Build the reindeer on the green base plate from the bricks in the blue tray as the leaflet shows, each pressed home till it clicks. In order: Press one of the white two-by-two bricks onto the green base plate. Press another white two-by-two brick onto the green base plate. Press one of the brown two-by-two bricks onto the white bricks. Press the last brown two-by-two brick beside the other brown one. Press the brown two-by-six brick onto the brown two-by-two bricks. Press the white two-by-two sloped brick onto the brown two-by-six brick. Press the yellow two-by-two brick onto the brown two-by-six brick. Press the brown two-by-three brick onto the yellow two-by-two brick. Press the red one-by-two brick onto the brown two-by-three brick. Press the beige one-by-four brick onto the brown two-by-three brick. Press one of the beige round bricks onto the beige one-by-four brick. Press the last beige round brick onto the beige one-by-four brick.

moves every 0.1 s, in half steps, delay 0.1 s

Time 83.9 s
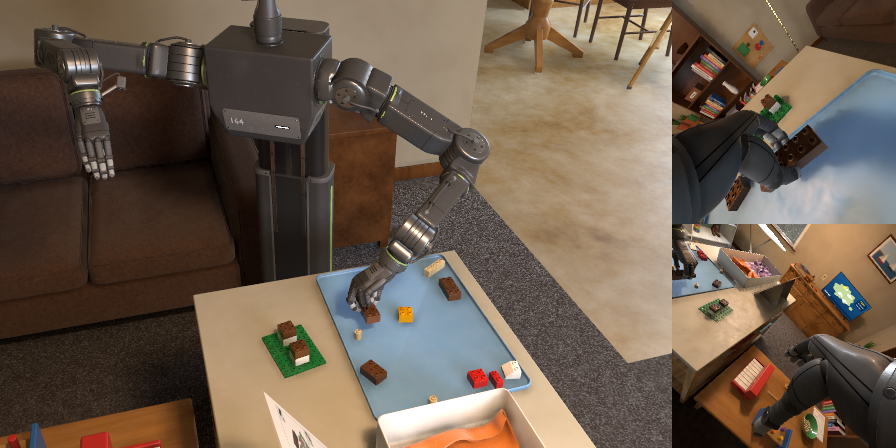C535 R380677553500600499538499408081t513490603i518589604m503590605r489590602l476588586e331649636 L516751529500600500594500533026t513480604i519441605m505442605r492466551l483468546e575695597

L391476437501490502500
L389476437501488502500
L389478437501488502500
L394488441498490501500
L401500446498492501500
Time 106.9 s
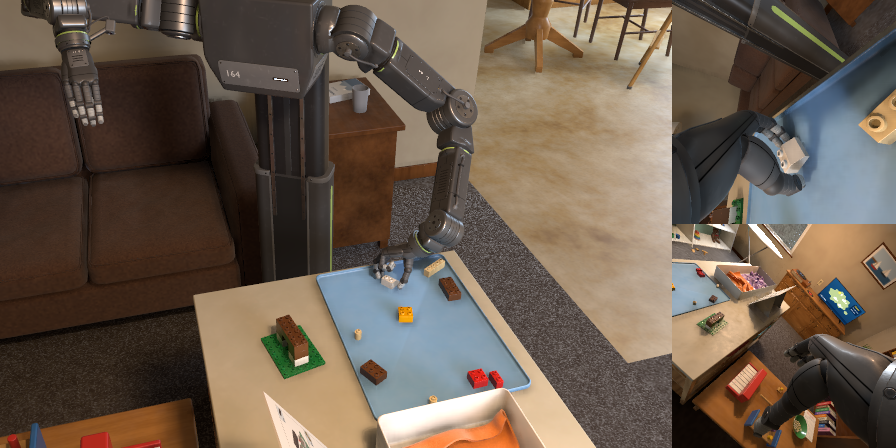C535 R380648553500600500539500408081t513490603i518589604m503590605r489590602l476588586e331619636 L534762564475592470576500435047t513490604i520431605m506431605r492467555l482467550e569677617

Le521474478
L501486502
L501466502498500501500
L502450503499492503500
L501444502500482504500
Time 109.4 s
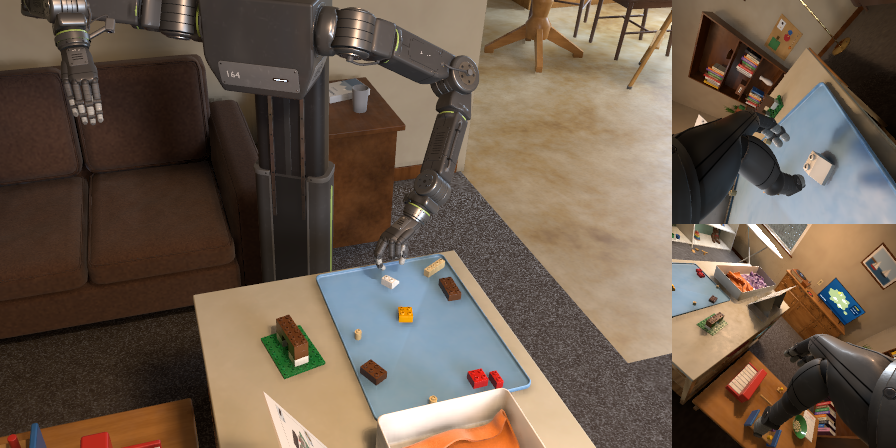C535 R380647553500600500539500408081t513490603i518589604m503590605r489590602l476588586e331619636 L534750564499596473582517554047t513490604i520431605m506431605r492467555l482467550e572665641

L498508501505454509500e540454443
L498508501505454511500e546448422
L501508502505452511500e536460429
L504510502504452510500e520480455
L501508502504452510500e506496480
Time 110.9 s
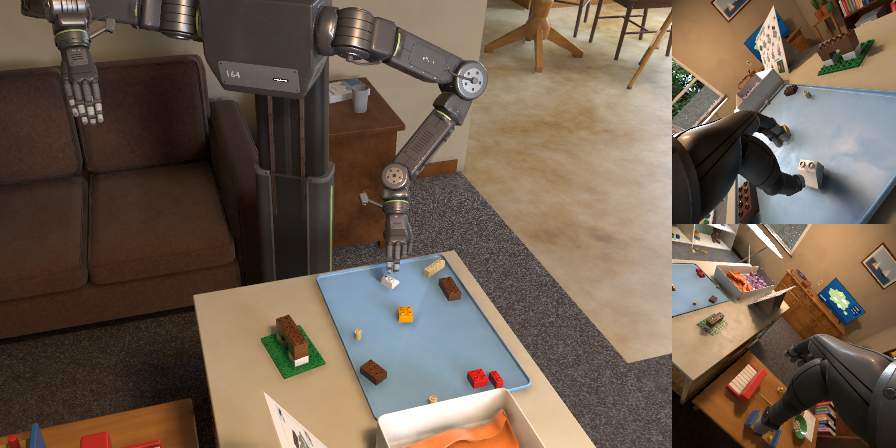C535 R380647553500600500539500408081t513490603i518589604m503590605r489590602l476588586e331619636 L534750564500598481492519598047t513490604i520431605m506431605r492467555l482467550e576663633

L499508503503454512500e472534527
L501508502503454512500e471534525
L501508502505454511500
L501510502505454511500
L501510502506454513500
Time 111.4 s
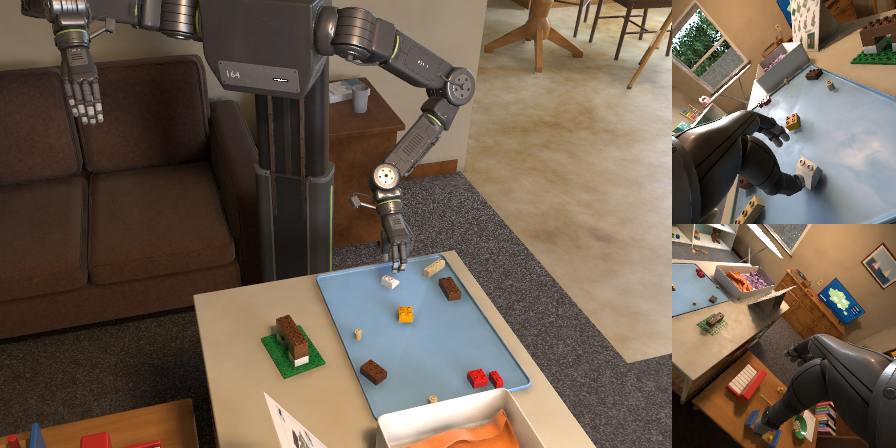C535 R380647553500600500539500408081t513490603i518589604m503590605r489590602l476588586e331618636 L534750564497599484459514590047t513490604i520431605m506431605r492467555l482467550e570670639

L500512500504454514500
L500512500504454514500e455540523
L500514500506454513500e449542524
L501516502506456513500e451540520
L501518502505464511500
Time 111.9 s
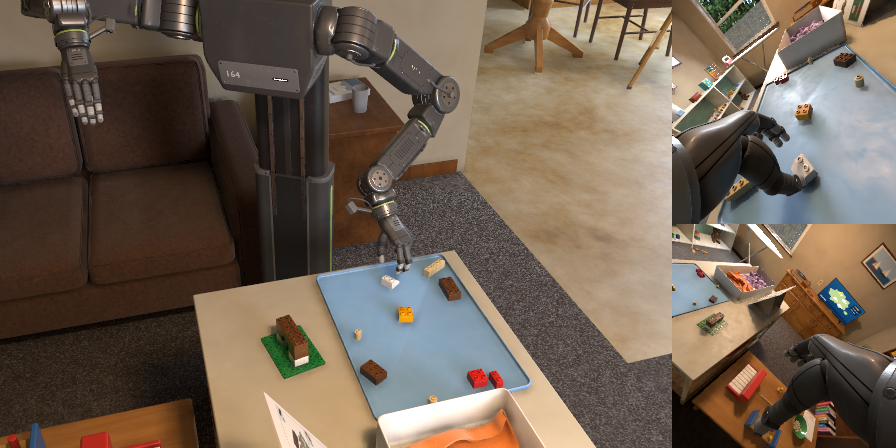C535 R380647553500600500539500408081t513490603i518589604m503590605r489590602l476588586e331618636 L534751564493599485431506572047t513490604i520431605m506431605r492467555l482467550e562677643

L501520502502474508500
L501518502501482506500
L501516502
L501512502499494503500
hold
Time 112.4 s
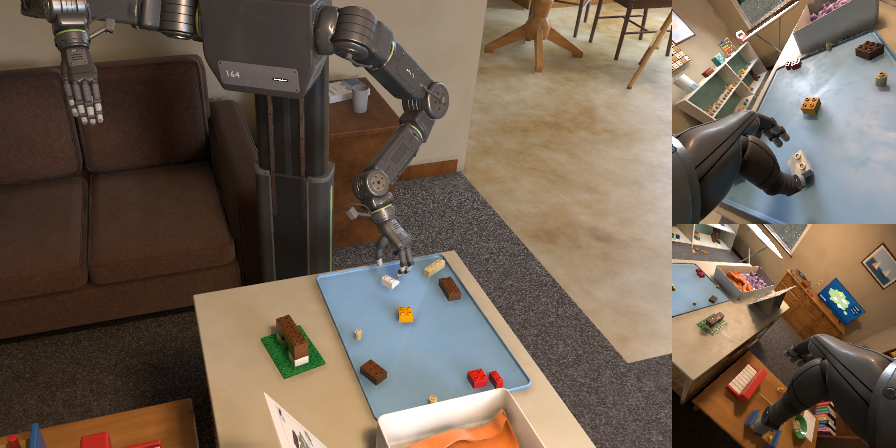C535 R380647553500600500539500408081t513490603i518589604m503590605r489590602l476588586e331618636 L534753564490598486420500560047t513490604i520431605m506431605r492467555l482467550e556682645

hold
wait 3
L503512501
L503514501
hold
hold
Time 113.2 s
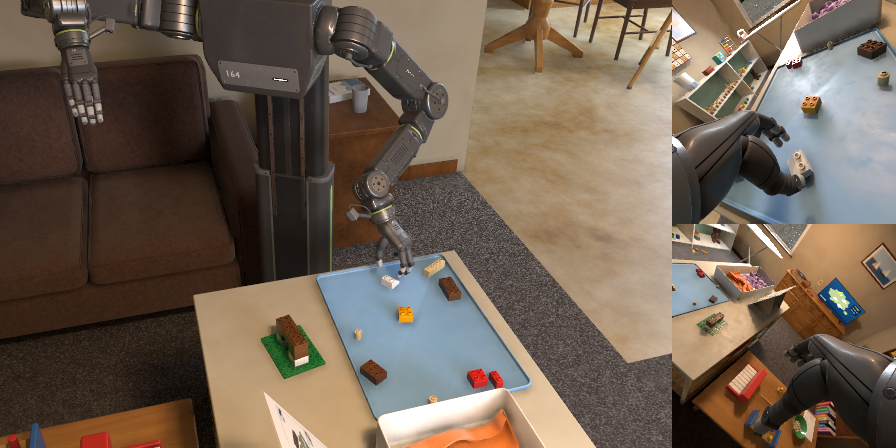C535 R380647553500600500539500408081t513490603i518589604m503590605r489590602l476588586e331618636 L534754564490598485419500559047t513490604i520431605m506431605r492467555l482467550e556683645

hold
L500522500500504500500
L500538500500506500500
L500548500500508500500
L500548500500508500500
L500538500500506500500
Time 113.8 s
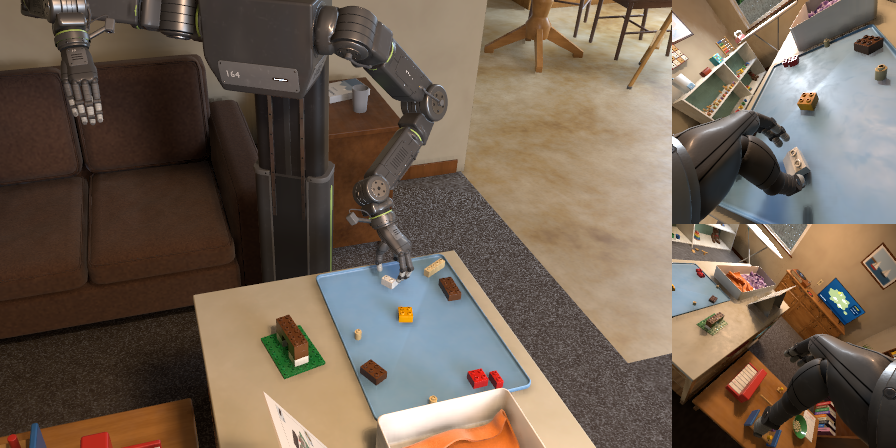C535 R380647553500600500539500408081t513490603i518589604m503590605r489590602l476588586e331618636 L534758564489598486421500561047t513490604i520431605m506431605r492467555l482467550e555684644

L502528499500504500500
hold
L501512502500502500500
hold
hold
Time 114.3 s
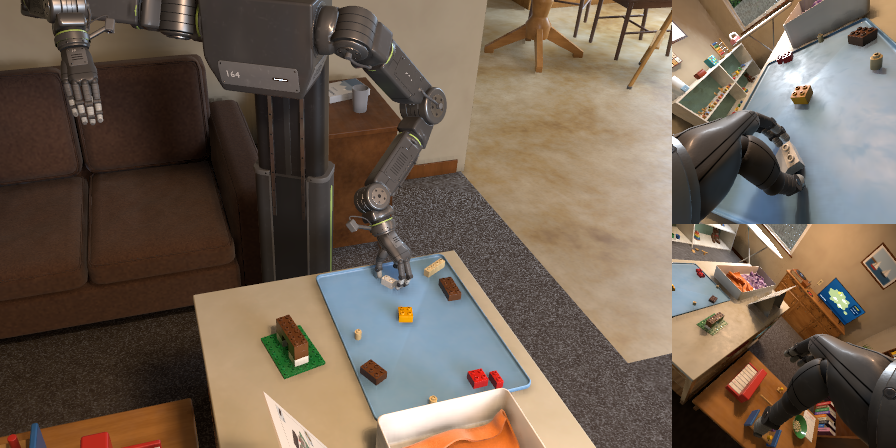C535 R380647553500600500539500408081t513490603i518589604m503590605r489590602l476588586e331618636 L534762564489598486423500564047t513490604i520431605m506431605r492467555l482467550e555685643

Lt500496500i500503500m499502500
Lt500491500i500509500m499508500
Lt500487500i500512500m500511500
Lt500493500i500508500
Lt500493499i499503499m500503499
Lt502482495i498508498m499506498r500500498l500500498
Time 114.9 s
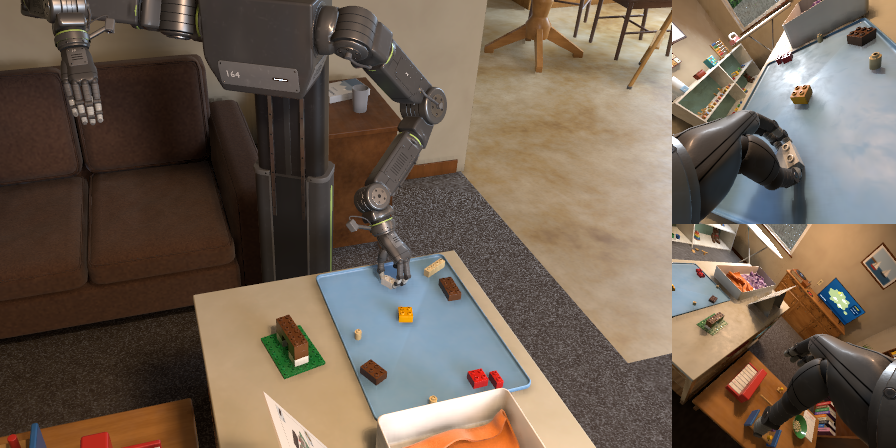C535 R380647553500600500539500408081t513490603i518589604m503590605r489590602l476588586e331618636 L534762564489598486423500564029t513482604i521440605m505440605r492467555l482467550e555685643

Lt503471489i498513496m499511495
Lt503471489i498515496m500512495r500500497l501500498
Lt503471489i499517495m500515495l501499498
Lr500500498
Lr500500498l500500498
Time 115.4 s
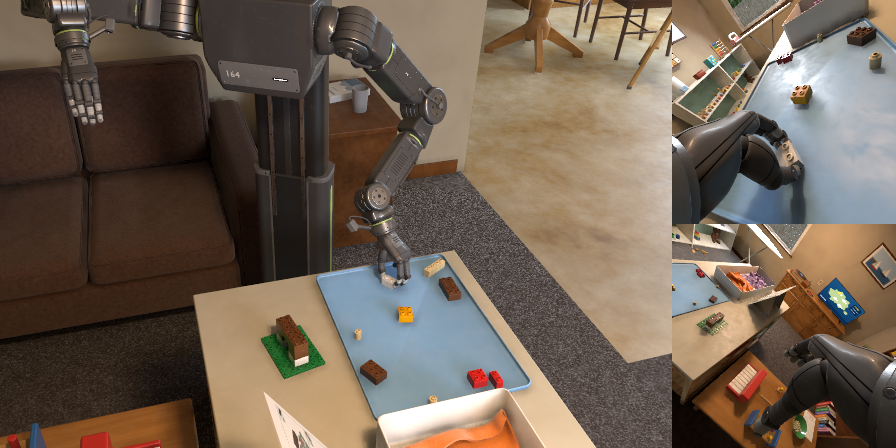C535 R380647553500600500539500408081t513490603i518589604m503590605r489590602l476588586e331618636 L534762564489598486423500564026t513479604i520440605m505440604r492467552l483467547e555685643

Lr500500498l500500498
hold
Lm499514495r500500498l500500498
hold
Ll501501501
hold
Lr500499499
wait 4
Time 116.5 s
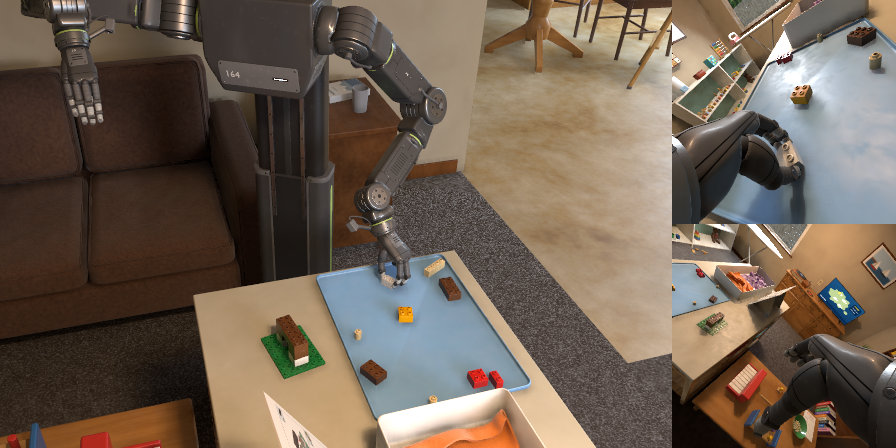C535 R380647553500600500539500408081t513490603i518589604m503590605r489590602l476588586e331618636 L534762564489598486423500564026t513479604i521441605m505441605r492466548l483468545e555685643

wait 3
L500486500
L499466498501504502500
L495452491501514502500
L490454483500528500500
L485464479500538500500
L483476475498544501500
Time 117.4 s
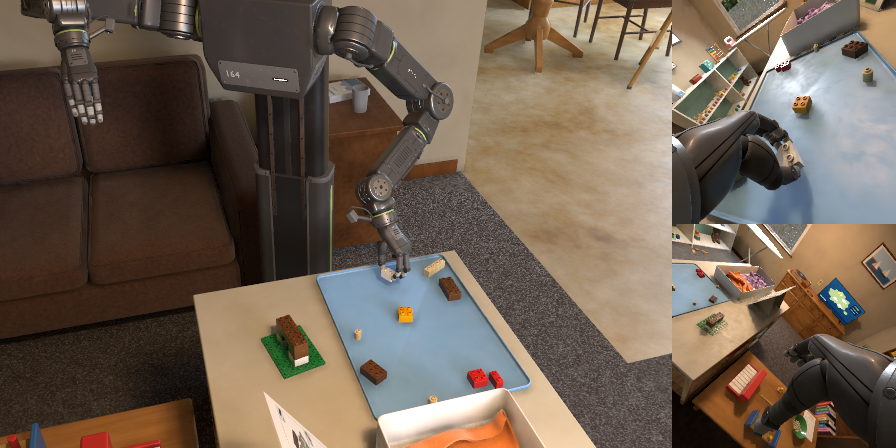C535 R380647553500600500539500408081t513490603i518589604m503590605r489590602l476588586e331618636 L533755562488598487427500569026t513479604i521441605m505441605r492466548l483468545e560681642

L479488473499548503500e568450428
L481494472498548501500e581434387
L481498472500548500500e580422362
L481498472501548502500e562424364
L478498469501548502500e543430371
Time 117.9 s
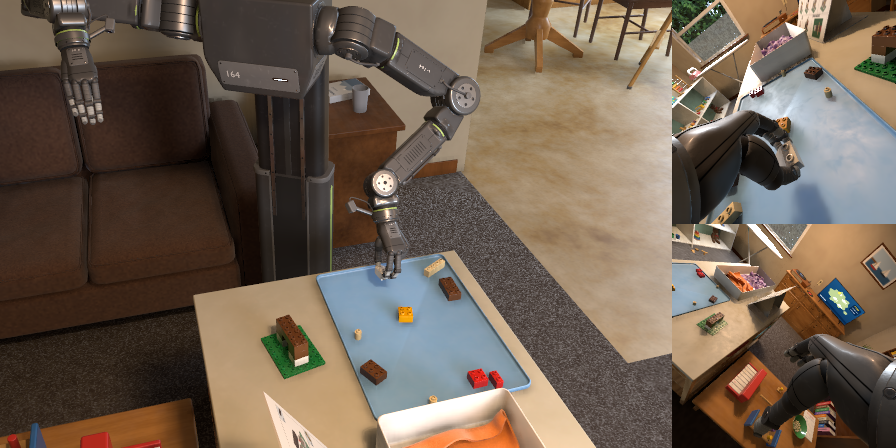C535 R380647553500600499539499408081t513490603i518589604m503590605r489590602l476588586e331619636 L528750557484598491453500589026t512479604i521441605m505441605r492466548l483468545e573670625

L473498467501548502500e525438377
L471496464501544502500e514440377
L470488462501540502500e502440377
L474488462501534502500e497440387
L478488464501528502500e491444400
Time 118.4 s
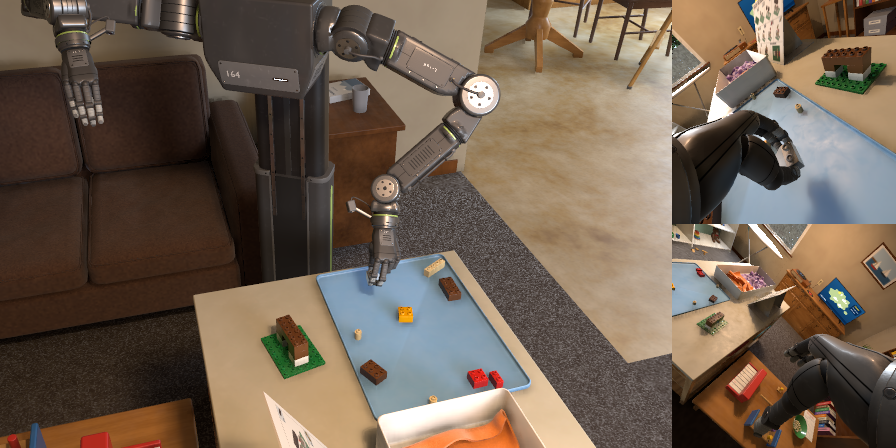C535 R380648553500600500539500408081t513490603i518589604m503590605r489590602l476588586e331619636 L521749550482598497485500599026t512479604i521441605m505441605r492466548l483468545e578659600

L479490466501522502500e485454413
L479490466501520502500e481458423
L477492467500520500500e478464429
L473490463500524500500e470462424
L459488452500530500500e460454412
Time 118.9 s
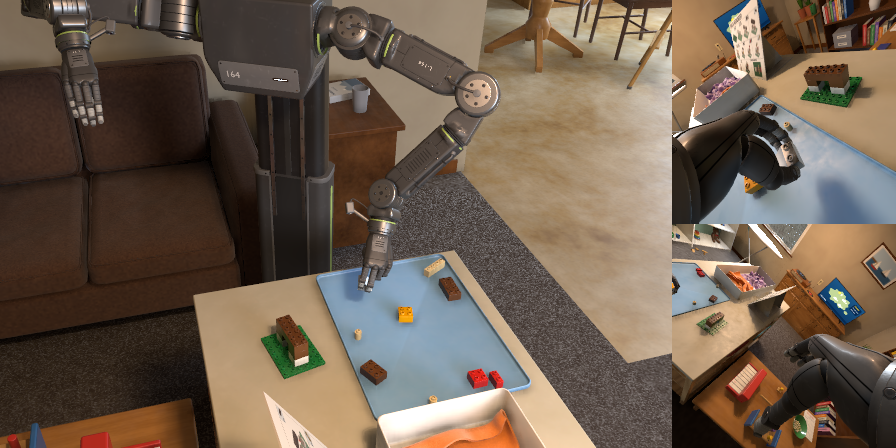C535 R380648553500600500539500408081t513490603i518589604m503590605r489590602l476588586e331619636 L517747543480598501502500600026t512479604i521441605m505441605r492466548l483468545e575650582

L452482438500538500500e449448405
L446480427500542500500e441450407
L444480424501546497500e442456421
L441484423501546497500e441466431
L441486426499548498500e443478441
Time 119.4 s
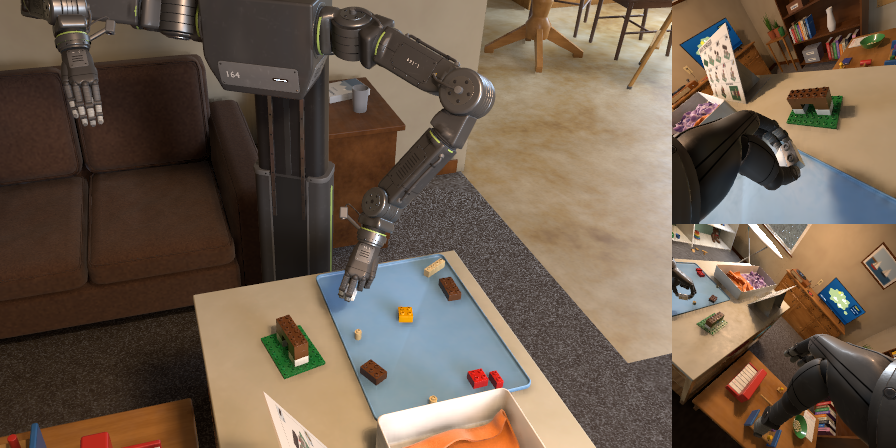C535 R380648553500600500539500408081t513490603i518589604m503590605r489590602l476588586e331619636 L506744530481598506528500596026t512479604i521441605m505441605r492466548l483468545e565642564

L441492431497548499500
L443494434498548501500
L444498436498548501500
L447498436500546500500
L449502440500546500500e455534476
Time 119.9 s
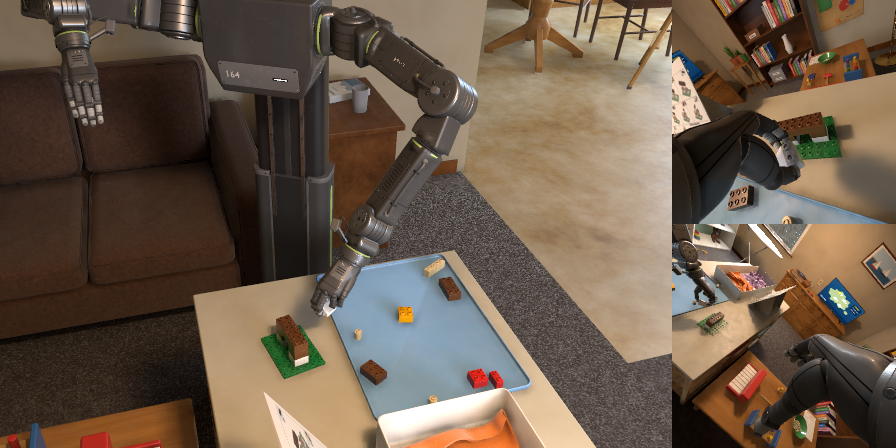C535 R380648553500600500539500408081t513490603i518589604m503590605r489590602l476588586e331619636 L494742516484598512559500581026t512479604i521441605m505441605r492466548l483468545e554640553

L450504441500546500500e462550488
L455506446499544498500e464562494
L464510452497540499500e459562495
L474518465498530501500e461554498
L482522478499520503500e468546501
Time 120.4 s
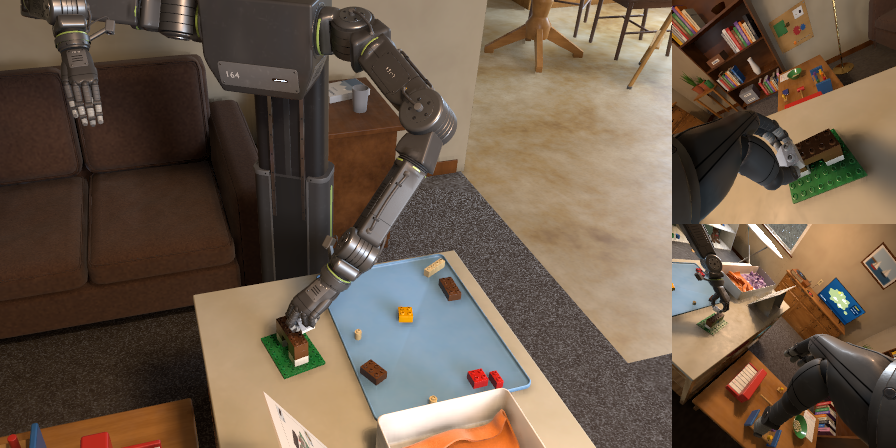C535 R380648553500600500539500408081t513490603i518589604m503590605r489590602l476588586e331619636 L484742503489598516582499557026t512479604i521441605m505441605r492466548l483468545e545650550

L489522490499512503500e476536503
L494514494e485522502
L497508499e494510501
Le497504499
hold
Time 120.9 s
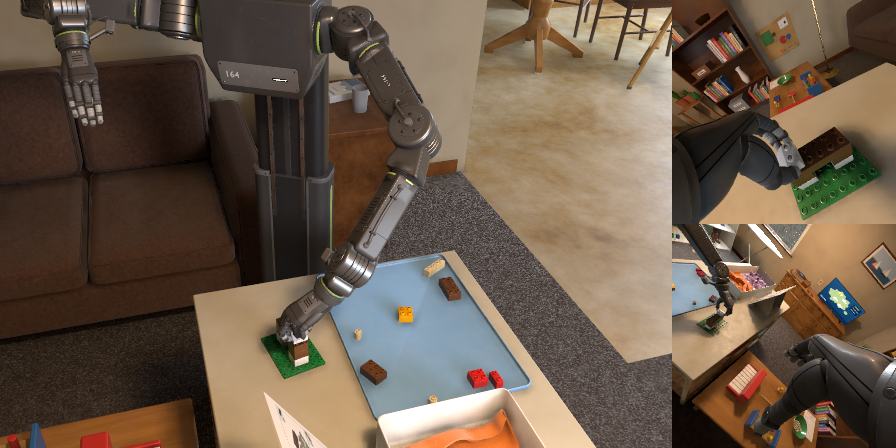C535 R380648553500600500539500408081t513490603i518589604m503590605r489590602l476588586e331619636 L482745500490598517587500549026t512479604i521441605m505441605r492466548l483468545e540658550

hold
L501502502
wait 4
L501498502
L501496502
L501496502
hold
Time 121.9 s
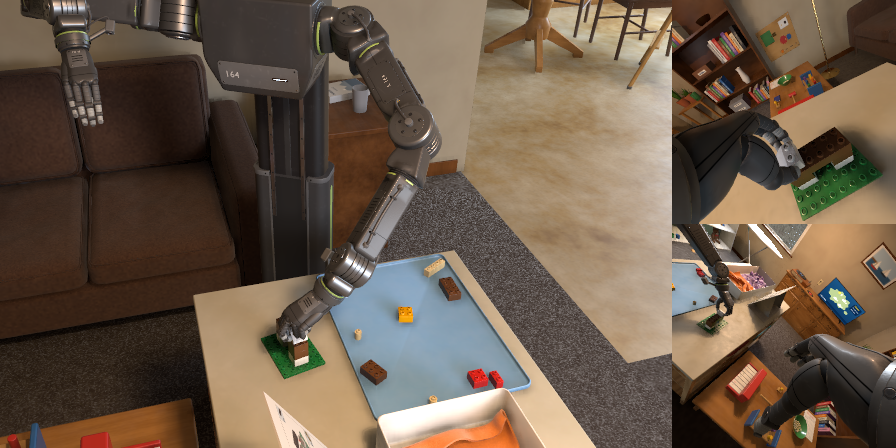C535 R380648553500600500539500408081t513490603i518589604m503590605r489590602l476588586e331619636 L482745500490598517587501549026t512479604i521441605m505441605r492466548l483468545e540658551

hold
hold
L504504502499500498500
L505506504
L505510504
L502510503
